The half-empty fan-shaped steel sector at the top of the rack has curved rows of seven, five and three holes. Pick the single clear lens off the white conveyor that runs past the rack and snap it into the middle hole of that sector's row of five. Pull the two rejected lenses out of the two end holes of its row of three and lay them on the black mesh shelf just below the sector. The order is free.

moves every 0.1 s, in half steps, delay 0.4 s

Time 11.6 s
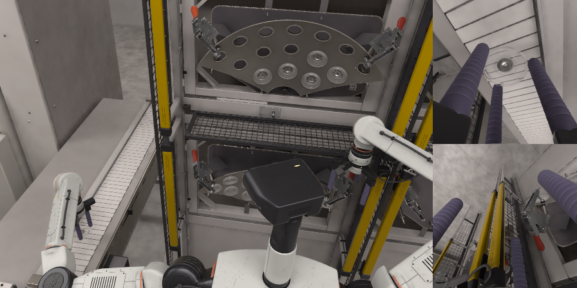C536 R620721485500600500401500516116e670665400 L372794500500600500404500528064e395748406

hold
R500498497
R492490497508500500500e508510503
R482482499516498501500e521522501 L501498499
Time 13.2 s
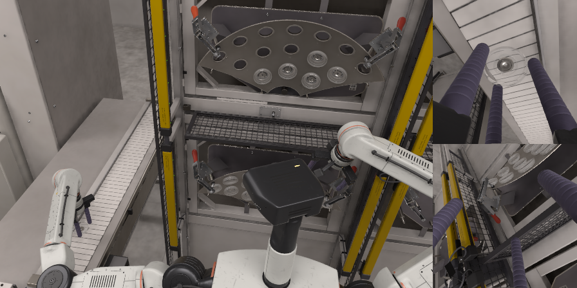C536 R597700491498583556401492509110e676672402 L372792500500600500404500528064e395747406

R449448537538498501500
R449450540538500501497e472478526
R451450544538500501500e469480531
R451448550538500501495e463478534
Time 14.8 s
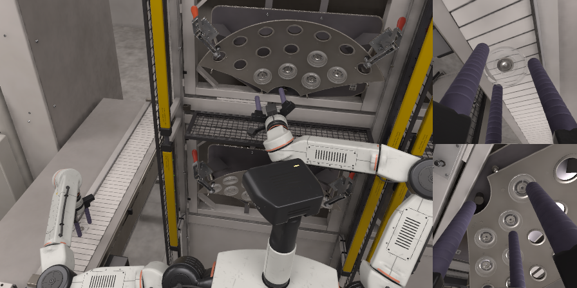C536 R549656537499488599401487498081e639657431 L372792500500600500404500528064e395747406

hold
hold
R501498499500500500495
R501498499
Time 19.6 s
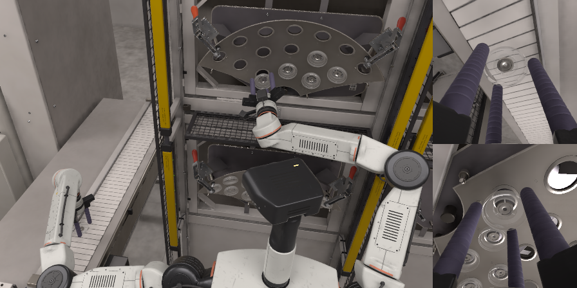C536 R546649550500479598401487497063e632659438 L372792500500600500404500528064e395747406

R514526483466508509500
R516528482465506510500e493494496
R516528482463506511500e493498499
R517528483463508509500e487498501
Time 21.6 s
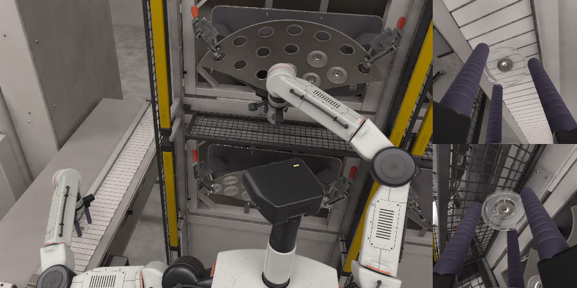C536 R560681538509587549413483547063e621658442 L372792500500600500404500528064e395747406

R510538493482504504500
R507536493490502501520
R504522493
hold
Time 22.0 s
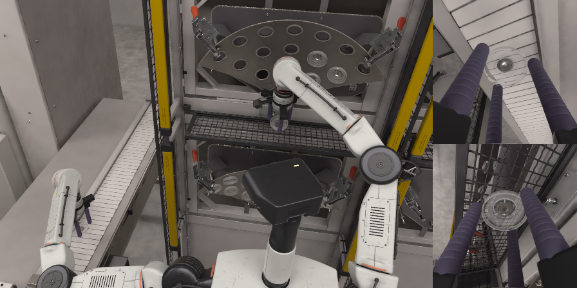C536 R563689536504597524417490555063e616663448 L372792500500600500404500528064e395747406

hold
R503498497
hold
hold
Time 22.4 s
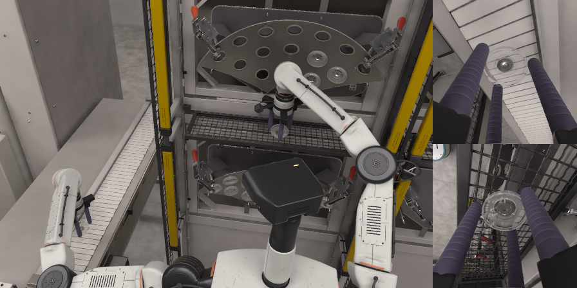C536 R564695535503599517418493557073e617664449 L372792500500600500404500528064e395747406

hold
hold
hold
hold
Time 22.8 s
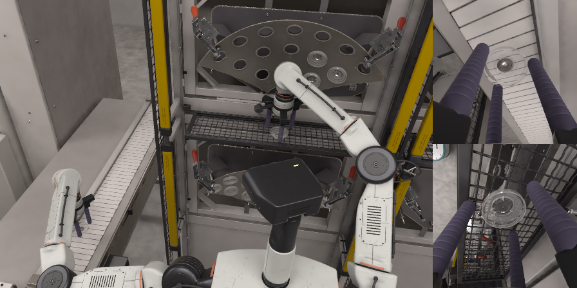C536 R564695536503599517418493557083e617664449 L372792500500600500404500528064e395747406

R501498499
hold
R503500497
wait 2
R501476493
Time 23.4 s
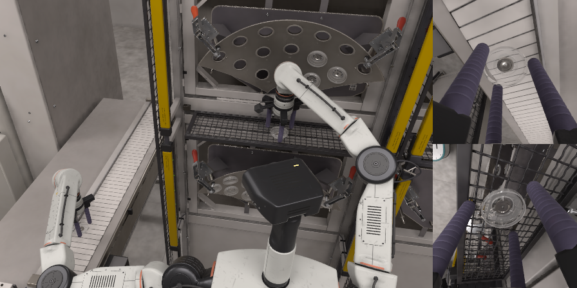C536 R564695536503599517418493557083e617665449 L372792500500600500404500528064e395747406

R503454489504498499500
R507452490514498491500
R516462493524496484500e511484480
R520472497530494482500e527486479
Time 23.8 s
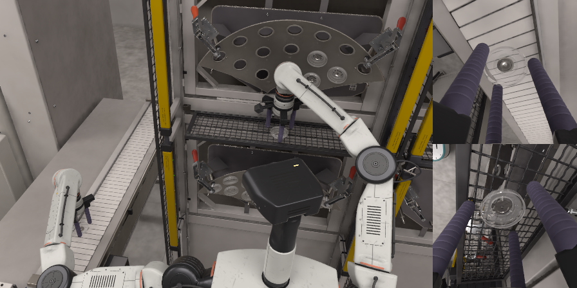C536 R564695536503599517418493557083e616664449 L372792500500600500404500528064e395747406

R523478500532496482500e530484476
R520480500532496482500e530486476
R518480501531494480500
R518480501531494480500
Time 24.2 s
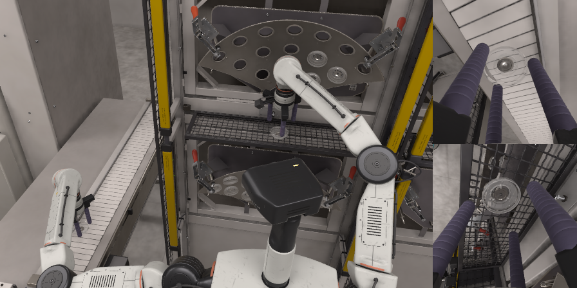C536 R565686535510595529416493554083e619660444 L372792500500600500404500528064e395747406

R518478499534494480500
R518476499534496480500e525494480
R520474500531496480500
R521472501531496480500
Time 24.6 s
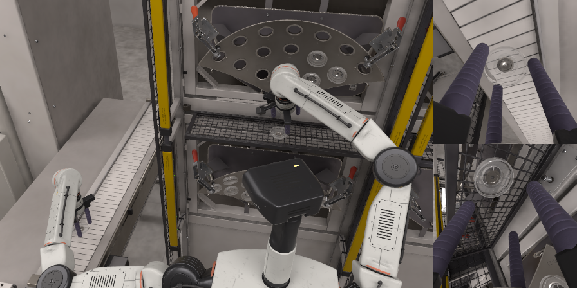C536 R569682536522583552413493549083e626656437 L372792500500600500404500528064e395747406

R521470501532494482500
R518466501532494482500e521500487
R520466500532496482503e520502491
R520464503534496480500e520502491
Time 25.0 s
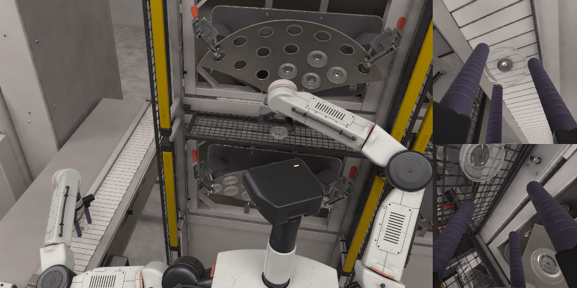C536 R573676536531563571410495544083e632654432 L372792500500600500404500528064e395747406

R520462503534494480496e517502491
R520460503532494482500e518504493
R521456501532496482494e518506496
R521456501532496482500e520508497
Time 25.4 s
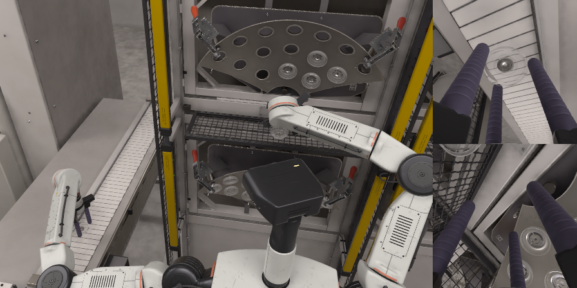C536 R577669537536538585408498539086e637654429 L372792500500600500404500528064e395747406

R520456503532494482500e518510499
R520458503532494482500e518510499
R518460501530496482500e516510501
R513468499523496486500
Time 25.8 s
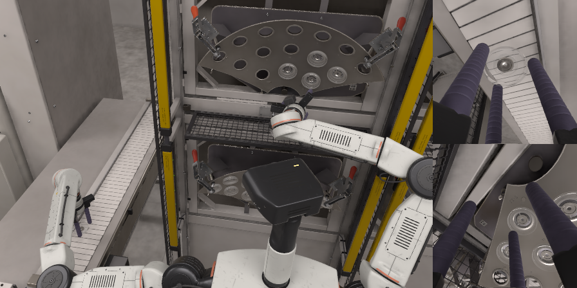C536 R581660539536511593407502536080e643655426 L372792500500600500404500528064e395747406

R510478499516498493503
R506488497508500497500
hold
R501498496501500499496
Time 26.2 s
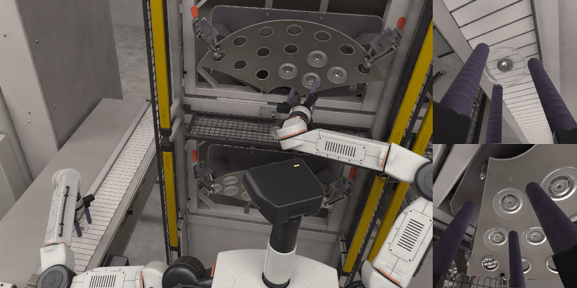C536 R584652540532485594406507533080e647657425 L372792500500600500404500528064e395747406

hold
hold
hold
hold
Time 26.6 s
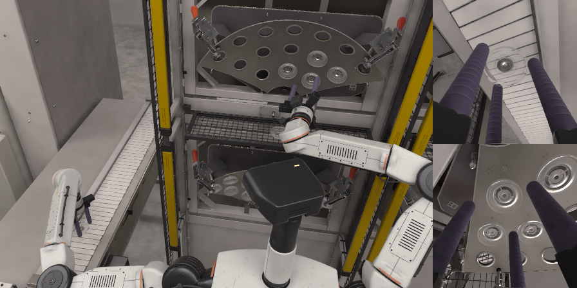C536 R585650540531479593406508533083e647658425 L372792500500600500404500528064e395747406

R507496510
R510494524
R514494534
R516494538
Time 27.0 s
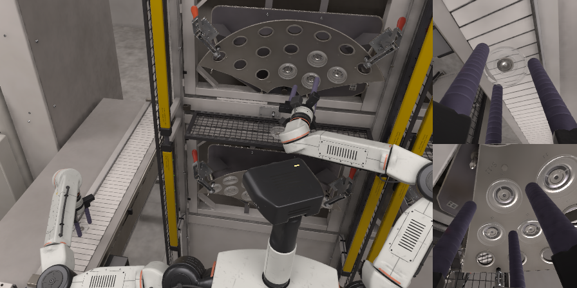C536 R585650540531479593406508533079e647658425 L372792500500600500404500528064e395747406

R516492532
R511492520
R507494507
hold
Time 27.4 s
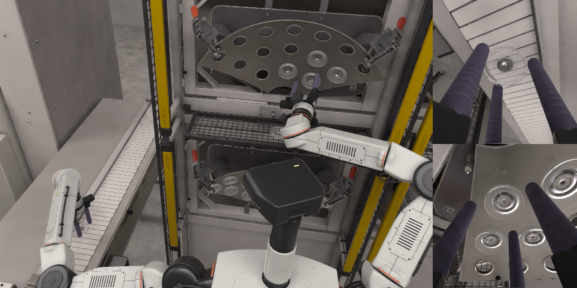C536 R587649548531479593406508533079e646659428 L372792500500600500404500528064e395747406

hold
R501498496500498500467
hold
hold
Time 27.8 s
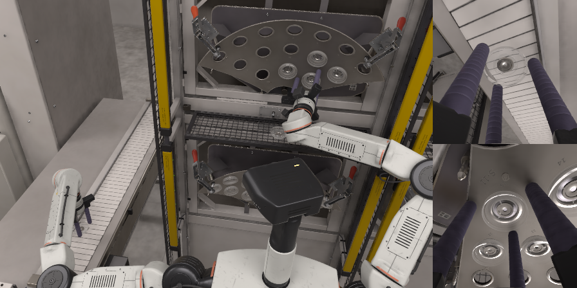C536 R589648551531479593406508533079e646659429 L372792500500600500404500528064e395747406

hold
hold
hold
R503498494
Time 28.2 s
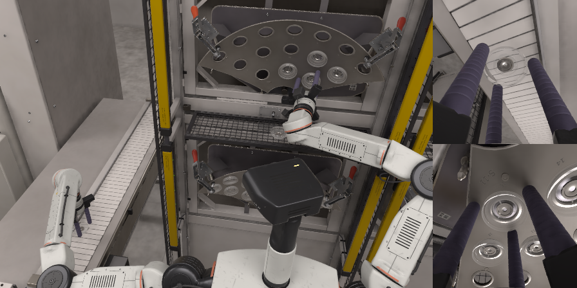C536 R588648551530479593406508532064e646659429 L372792500500600500404500528064e395747406

R499500484e500504506
R494502472
R493504462
R494504463
R497502477
hold
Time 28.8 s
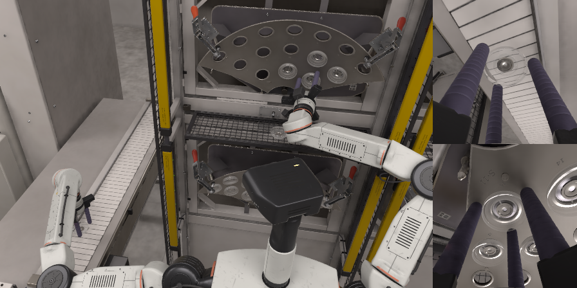C536 R588649549530479593406509532063e647659429 L372792500500600500404500528064e395747406

hold
hold
R503506492493500501500
R504516484484498501500
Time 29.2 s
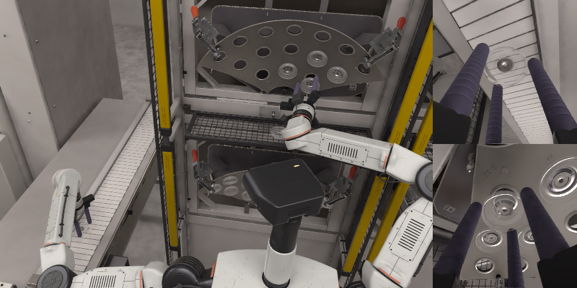C536 R586649544530479593406508532063e647659427 L372792500500600500404500528064e395747406

R507524479476496501500
R507532476469494503500
R506536475463492503500e521504482
R507538473462492501500e520506486
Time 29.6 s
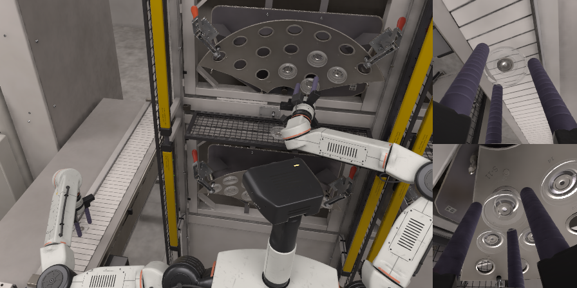C536 R586651543530483594406509532063e648658426 L372792500500600500404500528064e395747406

R507538473462492501500e516504487
R507538473463492503500e513502490
R506536475463492503500e508502494
R507536476463494503500e504504499
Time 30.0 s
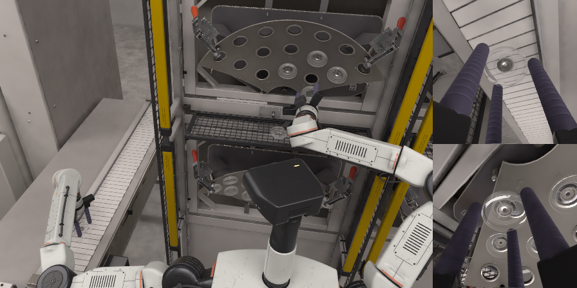C536 R587659539525506597404515524063e653659421 L372792500500600500404500528064e395747406

R507536479462494501500e500504506
R507534482462492501500
R507532484463492503500
R507530487463494503500
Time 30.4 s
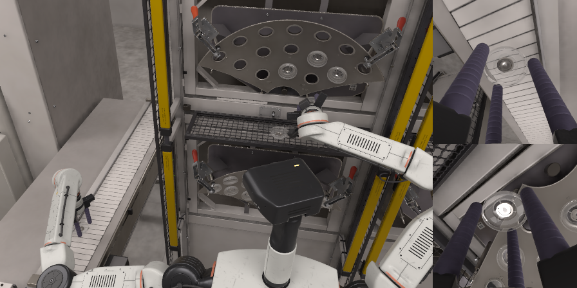C536 R588667534519533592403519513063e656660418 L372792500500600500404500528064e395747406

R507528490462494501500
R507528493462492501500e482504530
R507528496463492503500e480508537
R507526499463494503500e472504537
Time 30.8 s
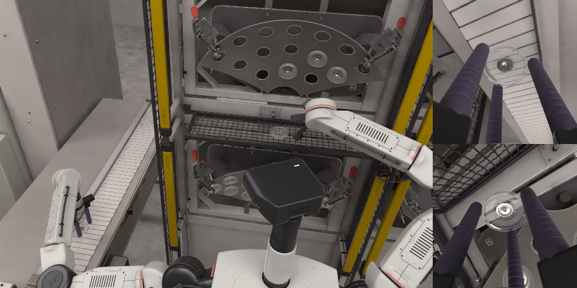C536 R589675530514558580402520502063e656660420 L372792500500600500404500528064e395747406

R507522501465494501500e465500538
R507520501465492501500e462502541
R507522501462492501500e456504544
R507522501463494500500e452506545
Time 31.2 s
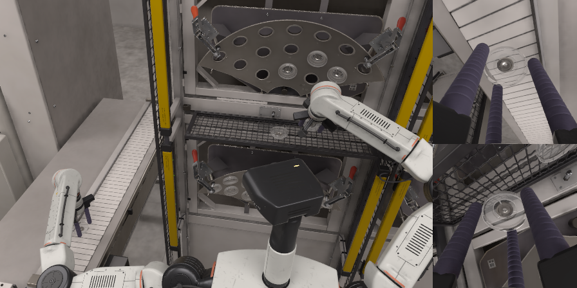C536 R590682530508579560402517491063e652661426 L372792500500600500404500528064e395747406

R507522501466494500500
R507526501470494501500
R507532499479496501500
R504534496492498500520
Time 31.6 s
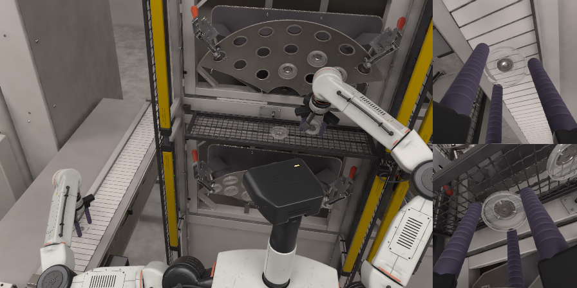C536 R591687531504593536403512481063e643662435 L372792500500600500404500528064e395747406

R504522496
hold
hold
hold
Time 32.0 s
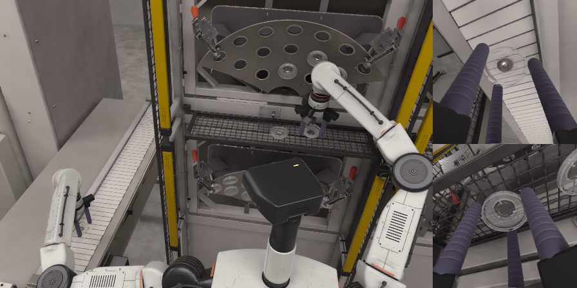C536 R592694532503598517403507475063e639664440 L372792500500600500404500528064e395747406

hold
hold
hold
hold
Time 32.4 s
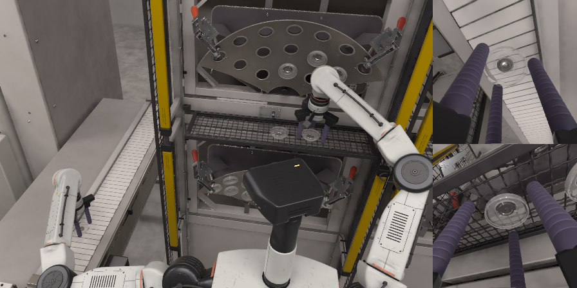C536 R592696531503598517403507475084e639664440 L372792500500600500404500528064e395747406

R501476490 L517482497504500499500
R501458479e487488496 L537466497508500500500
R510466445e517486472 L557448497513500499500
R522486415500502500500e549486448 L571436497516500499500
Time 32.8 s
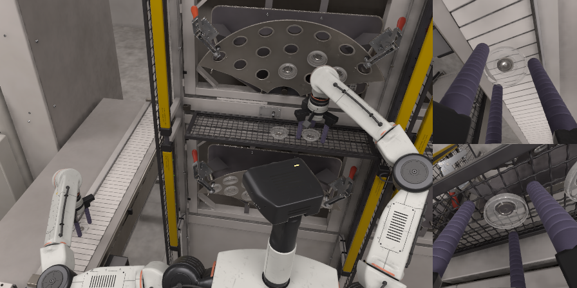C536 R592695531503598517403507475084e639664440 L373791500500600500404500528064e395747406

R535500397e566492436 L581428498517500497500
R542510395e571500432 L582424500517500497500
R554514404e571510432 L583426501517500497500
R563512411e568516432 L582426503520502497500
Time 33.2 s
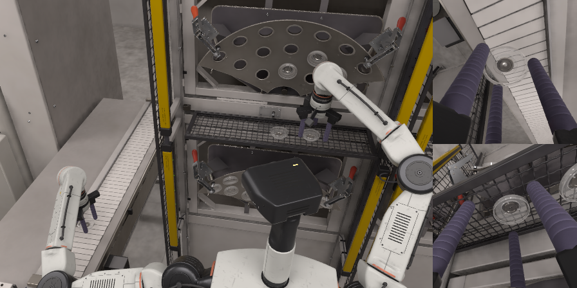C536 R594690521503598518403508476084e644661432 L383782501500600509404498528064e395750402

R571510421497502500500e564522433 L582426503520502497500
R571508429e555524439 L582424500518500496500
R558508445e541522456 L583424501518500496500
R540504463497500500500 L583426504520500497500
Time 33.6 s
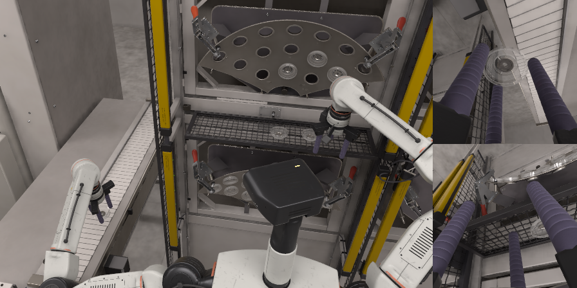C536 R607692498503598519403507476084e661663416 L403764501501597526404494527064e395751399

R518502482 L585428505520502497500
L582428506521502496500
R503500497 L582428506521500496500
L585428505521500496500
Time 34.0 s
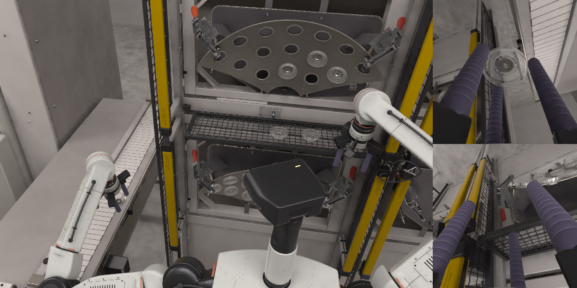C536 R617694488503598518403507477084e671668405 L419750502503593538404492526064e395748401

L588426505523502497500
L586426507524502496500
L586426507524502496500
R500498497 L586428510524502496500
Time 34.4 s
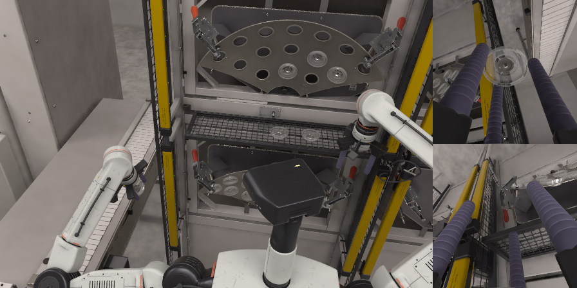C536 R617694488503598517403507477084e672668404 L437734503505585552404490525064e394742407

L586430510524502496500
L586430510525502494500
L589428510525502494500
L588428511525502494500
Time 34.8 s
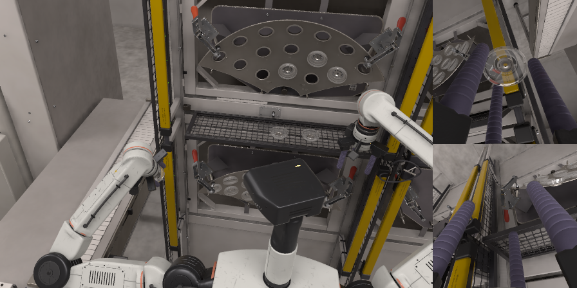C536 R618694488503598517403507477084e672668404 L456719506507575566404488524064e393732414

L588428511527502496500
L588428511527502496500
L586428513527502496500
L585428514527502496500
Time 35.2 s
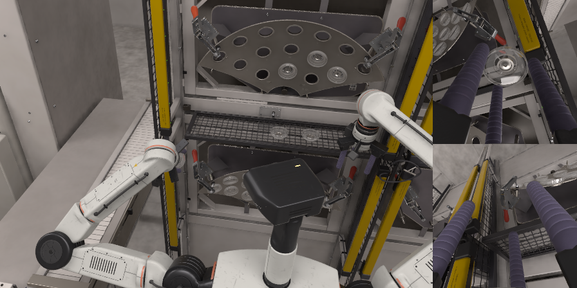C536 R618694488503598517403507477084e671667404 L476703509510561578403487522064e396718423

L585426514528502494500
L583426515530502496500
L583426515530502496500
L582424517530500496500
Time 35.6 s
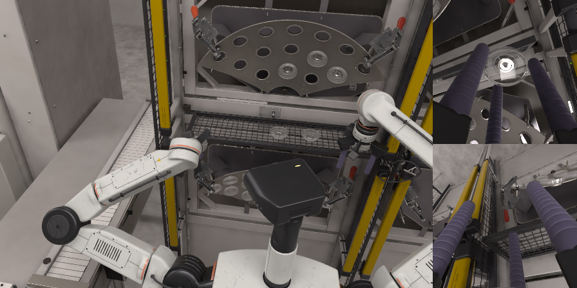C536 R618694488503598517403507477084e671668404 L495688512512545588403486520064e402701432

L582424520531500494500
L582424520531502494500
L581426518533502496500
L579424520533502496500e567458541
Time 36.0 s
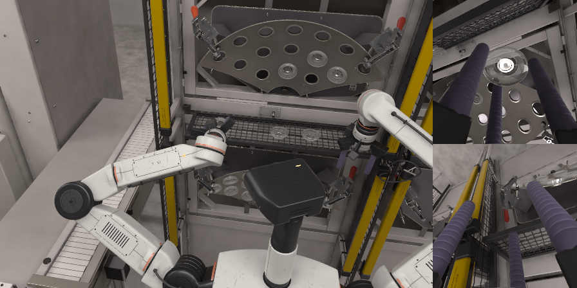C536 R618694488503598517403507477084e671668404 L513672516513525596403485518064e413685440

L579422522533500496500e569464544
L578424524533500496500
L576424522534500494500
L575424521534502494500
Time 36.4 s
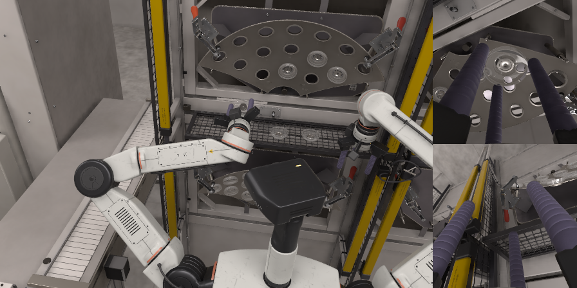C536 R618694488503598517403507477084e671668404 L532656521515502599402485515064e427673447

L575424521533502496500
L571424525533500496500e576486537
L558434535525500497500
L540446545518500499500
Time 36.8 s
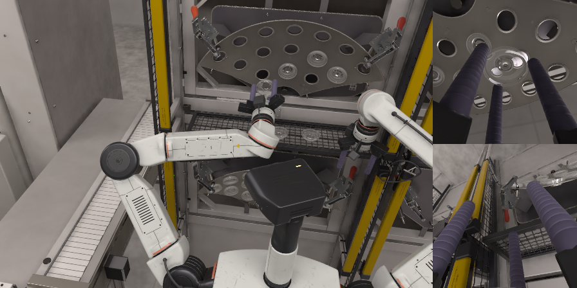C536 R618694488503598517403507477084e671668404 L550639526515478596402485512064e443665455

L518460544
L504474535504500499500
L494486520
hold
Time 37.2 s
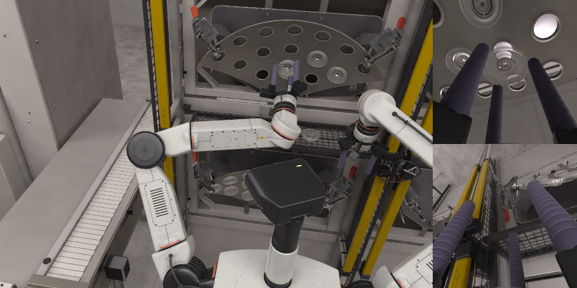C536 R618694488503598517403507477084e671668404 L565624535514460591401485509064e459661460

hold
hold
hold
hold
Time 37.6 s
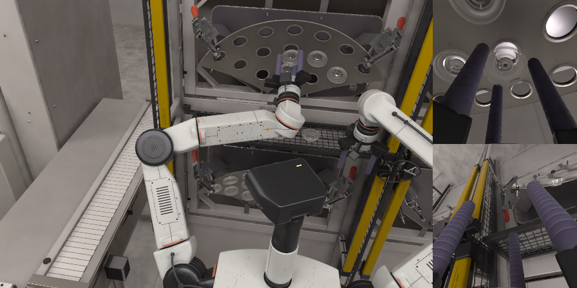C536 R618694488503598517403507477084e671668404 L566622539514459590401486509064e461661461

R496498499 L494498497
R493498499 L492500497
hold
L494498497
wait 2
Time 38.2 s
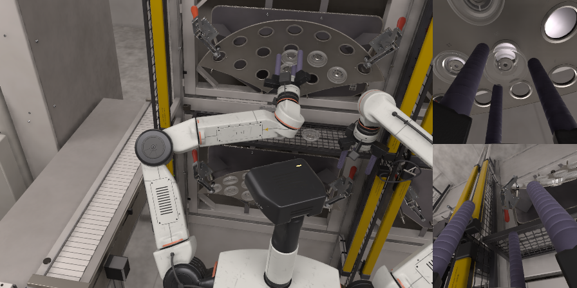C536 R618694488503598517403507477084e671667404 L565622539514459590401486509064e461662461

L500494508
L503490520
L503490520501500501500
L501492516
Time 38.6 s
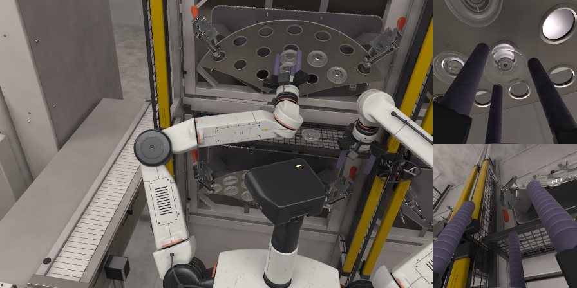C536 R618694488503598517403507477084e671667404 L565623539514459590401486509064e460662461

L500492514
L499490513
L499490510
L499492510
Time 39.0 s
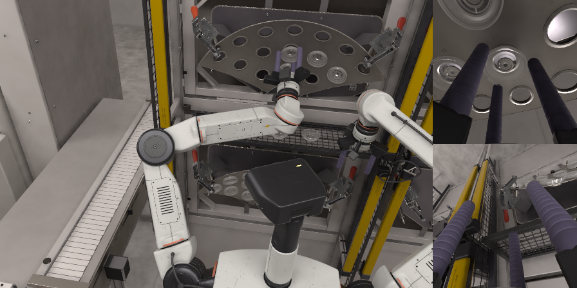C536 R618694488503598517403507477084e671667404 L566621544514459590401485509064e462662462

hold
hold
hold
L497494503
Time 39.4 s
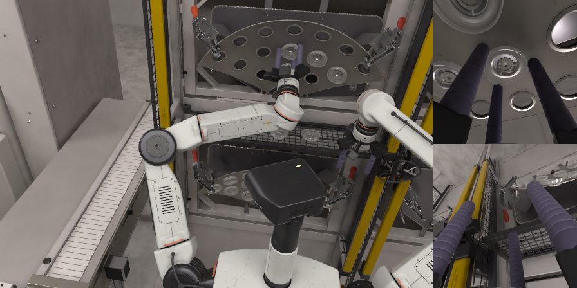C536 R617694487503598517403507477084e671667404 L566620546514459590401485509064e464662463

L499496499
L497496497
L497498494
hold
